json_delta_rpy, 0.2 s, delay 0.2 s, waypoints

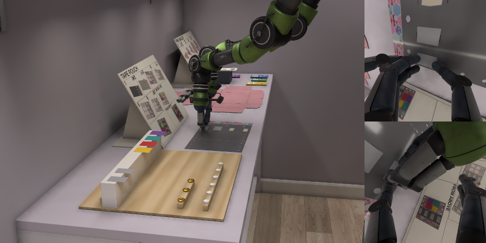R 601 -26 70, 26 68 -69, 47 53 70, 126, tips 0 -76 146, 12 74 147, -12 74 147. L 555 -15 28, 7 -41 -91, -15 90 -42, 23, tips 0 22 146, 12 -18 146, -12 -18 147. Base. Camera -81 1583 562, 40 -87 -29, -91 -41 -3

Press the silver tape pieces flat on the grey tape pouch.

{"right": {"position": {"x": -1.2, "y": 2.4, "z": -10.0}, "rotation": {"roll": 1.5, "pitch": -0.3, "yaw": -0.1}, "thumb": {"thumb_x": 0.0, "thumb_y": -7.4, "thumb_z": -3.6}, "index": {"index_x": 0.0, "index_y": -0.8, "index_z": 0.1}, "middle": {"middle_x": 0.0, "middle_y": -0.7, "middle_z": 0.1}}, "left": {"position": {"x": 2.7, "y": -9.5, "z": -6.7}, "rotation": {"roll": -1.4, "pitch": -0.2, "yaw": -0.2}, "grip": 0.07, "thumb": {"thumb_x": 0.0, "thumb_y": -7.0, "thumb_z": -1.0}, "index": {"index_x": 0.0, "index_y": 0.5, "index_z": 0.7}, "middle": {"middle_x": 0.0, "middle_y": -0.4, "middle_z": 0.0}}, "base": {"forward": -0.2, "left": 0.0, "turn_left": 0.0}}
